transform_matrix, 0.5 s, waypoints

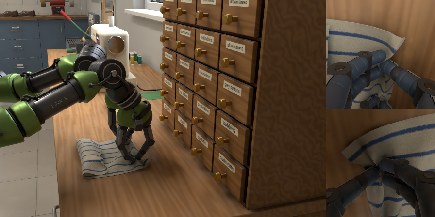R 525 -86 17, -3 0 -100, -100 0 3, 1, tips 0 -11 145, 12 7 147, -12 8 147. L 519 14 37, 6 0 -100, 100 0 6, 0, tips 0 7 146, 12 -2 147, -12 -2 147. Base. Camera 341 -925 426, 28 91 -31, 96 -30 1
right matrix: -0.002 -1.000 -0.026 0.525 -1.000 0.002 0.004 -0.086 -0.003 0.026 -1.000 0.017; gripper: 0.001; thumb: 0.000 -0.011 0.145; index: 0.012 0.007 0.147; middle: -0.012 0.008 0.147
left matrix: 0.002 0.998 0.056 0.519 1.000 -0.002 0.000 0.014 0.000 0.056 -0.998 0.037; gripper: 0.000; thumb: 0.000 0.007 0.146; index: 0.012 -0.002 0.147; middle: -0.012 -0.002 0.147
base: 0.000 0.000 0.000

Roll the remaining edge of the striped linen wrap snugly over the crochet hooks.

right matrix: -0.002 -0.999 0.043 0.516 -1.000 0.002 0.002 -0.095 -0.002 -0.043 -0.999 0.035; gripper: 0.000; thumb: 0.000 -0.003 0.143; index: 0.012 -0.003 0.145; middle: -0.012 -0.003 0.144
left matrix: 0.002 0.998 0.064 0.516 1.000 -0.002 -0.001 0.014 0.000 0.064 -0.998 0.045; thumb: 0.000 -0.026 0.122; index: 0.012 0.025 0.130; middle: -0.012 0.025 0.130
